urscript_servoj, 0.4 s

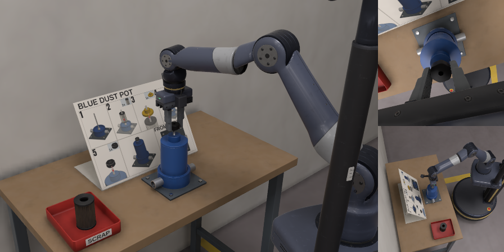R joints -36 50 50 0 81 -164, 533 342 217, -1 -1 -100, 35 -94 0, 34. Torso joints 512. Camera -720 712 866, 85 -28 -45, -31 -95 2
servoj([-0.6253, 0.8642, 0.8729, 0.0005, 1.4117, -2.8695])
rq_move(175)
set_torso([0.512])

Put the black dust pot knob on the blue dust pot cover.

servoj([-0.6264, 0.8722, 0.8906, -0.0007, 1.3859, -2.8681])
rq_move(255)
